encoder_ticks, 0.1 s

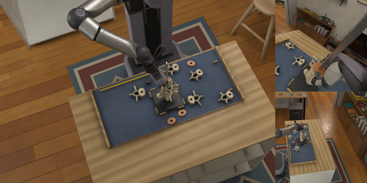R joints 126 60 43 120 79 35 -110, 475 -113 990, -13 38 -92, 99 5 -12, 15, tips 15 19 92, 14 57 91, 6 38 52, -9 36 47. Torso joints 808. Base. Camera 1181 -386 2475, -43 8 -90, 33 94 -7
3479,2733,2540,3417,2948,2451,793,15,15,19,92,14,57,91,6,38,52,-9,36,47,808,0,0,2048

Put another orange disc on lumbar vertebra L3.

3477,2733,2539,3418,2945,2449,796,18,15,17,92,14,59,91,6,37,53,-9,36,47,808,0,0,2048
